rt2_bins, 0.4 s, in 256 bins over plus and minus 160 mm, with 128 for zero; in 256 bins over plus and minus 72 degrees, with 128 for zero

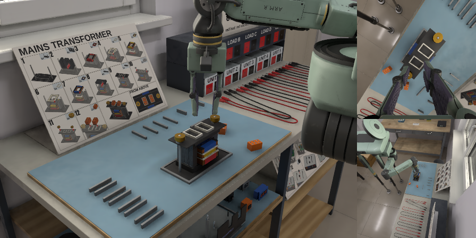R 562 -175 158, 0 0 -100, 88 47 0, 33. Base. Camera 171 516 512, 50 -74 -44, -83 -56 0

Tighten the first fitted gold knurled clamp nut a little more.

0 126 106 122 127 129 166 184 128 128 128
